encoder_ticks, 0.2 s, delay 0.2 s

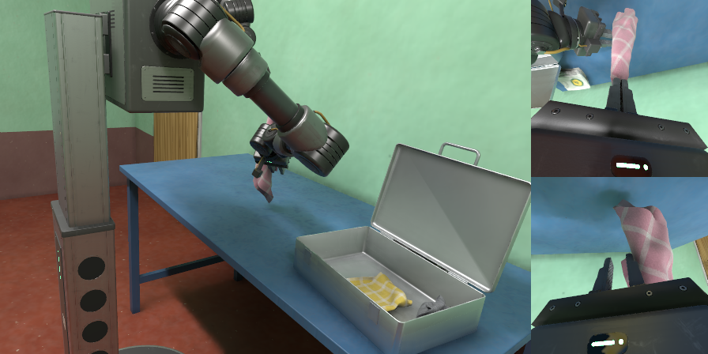R joints 49 19 -87 103 -12 -56 75, 519 47 164, 61 47 -64, -61 80 0, 24. L joints 113 20 -103 129 -71 -11 169, 482 96 396, 40 -16 -91, 49 87 6, 2. Torso joints 879. Base. Camera -268 -1038 541, 54 79 -29, 84 -54 8
2602,2264,1052,3221,1914,1412,2897,24,3333,2274,877,3517,1236,1917,3968,2,879,0,0,2048

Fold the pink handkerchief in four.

2602,2264,1053,3221,1914,1412,2897,24,3333,2274,877,3517,1236,1917,3969,0,879,0,0,2048
